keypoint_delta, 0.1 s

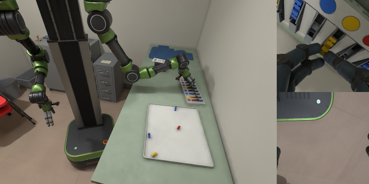R -616 824 711, 7 99 -13, 33 -15 -93, 126, tips 0 -75 146, 12 74 147, -12 74 147. L 425 598 884, 63 76 -17, -28 42 86, 0, tips 0 9 145, 12 -11 147, -12 -4 145. Base. Camera 1476, 2 62 79, 100 -3 0

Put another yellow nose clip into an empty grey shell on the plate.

Rt500500500i500500500m500500500 L498507517500495474499492476t500495498i500508497m500500500
